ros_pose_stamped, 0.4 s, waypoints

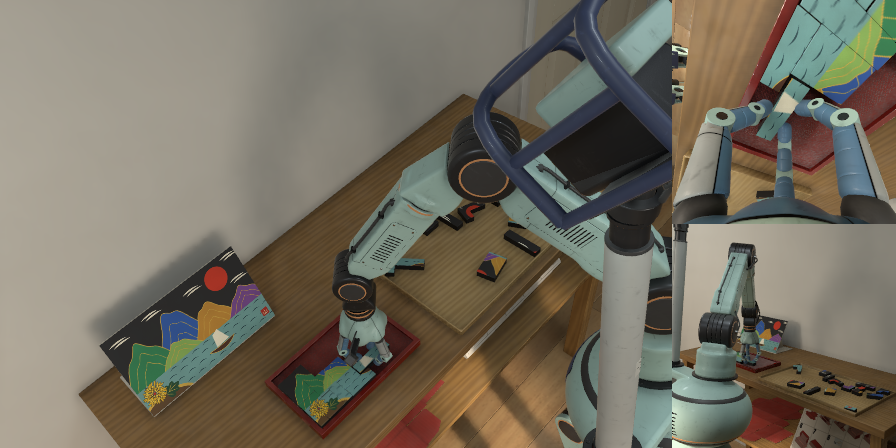R 376 296 32, -2 0 -100, 100 2 -2, 27, tips 0 -23 147, 19 11 146, -16 10 147. Base. Camera -226 748 1221, 56 -40 -73, -69 -71 -13
pose: {position: {x: 0.3760, y: 0.2959, z: 0.0324}, orientation: {x: -0.699, y: -0.715, z: 0.006, w: 0.006}}
gripper: {position: 0.0271}
thumb: {thumb_x: 0.0000, thumb_y: -0.0232, thumb_z: 0.1469}
index: {index_x: 0.0194, index_y: 0.0112, index_z: 0.1463}
middle: {middle_x: -0.0160, middle_y: 0.0103, middle_z: 0.1468}
base: {forward: 0.0000, left: 0.0000, turn_left: 0.000}

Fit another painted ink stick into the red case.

pose: {position: {x: 0.3761, y: 0.2991, z: 0.0316}, orientation: {x: -0.699, y: -0.715, z: 0.006, w: 0.006}}
gripper: {position: 0.0120}
thumb: {thumb_x: 0.0000, thumb_y: -0.0190, thumb_z: 0.1454}
index: {index_x: 0.0191, index_y: 0.0091, index_z: 0.1461}
middle: {middle_x: -0.0141, middle_y: 0.0066, middle_z: 0.1456}
base: {forward: -0.0001, left: -0.0002, turn_left: 0.000}
